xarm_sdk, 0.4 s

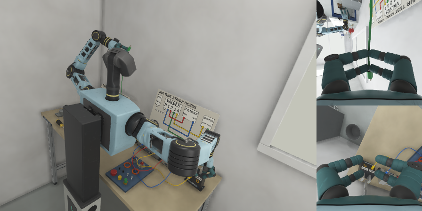R 270 -449 221, 0 0 -100, -50 87 0, 22, tips 19 -19 109, 19 19 109, -19 19 109, -19 -19 109. L 286 192 674, 39 -84 -37, 90 43 0, 0, tips 19 6 110, 19 -8 110, -19 -7 110, -19 7 109. Base. Camera -439 -681 856, 72 57 -39, 66 -73 15
right.set_servo_cartesian([269.9, -448.8, 220.7, -179.8, -0.1, -150.3])
right.set_gripper_position(165)
right.move_thumb(18.6, -18.8, 108.9)
right.move_index(18.6, 19.1, 109.2)
right.move_middle(-18.6, 19.0, 109.0)
right.move_ring(-18.6, -19.1, 109.3)
left.set_servo_cartesian([286.2, 192.0, 673.7, -179.5, 68.4, 115.7])
left.set_gripper_position(0)
left.move_thumb(18.6, 5.6, 109.7)
left.move_index(18.6, -8.1, 109.9)
left.move_middle(-18.6, -7.2, 109.7)
left.move_ring(-18.6, 7.0, 109.3)
base.move(0.0, 0.0, 0.0)

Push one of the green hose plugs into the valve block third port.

right.set_servo_cartesian([269.9, -448.9, 220.7, -179.9, -0.1, -150.3])
right.set_gripper_position(169)
right.move_thumb(18.6, -18.9, 108.9)
right.move_index(18.6, 19.7, 109.3)
right.move_middle(-18.6, 18.6, 109.3)
right.move_ring(-18.6, -18.8, 109.5)
left.set_servo_cartesian([286.3, 191.8, 673.7, -179.5, 68.4, 115.6])
left.set_gripper_position(3)
left.move_thumb(18.6, 1.9, 107.4)
left.move_index(18.6, -2.7, 106.4)
left.move_middle(-18.6, -2.3, 106.7)
left.move_ring(-18.6, 3.0, 106.3)
base.move(0.0, 0.1, 0.0)
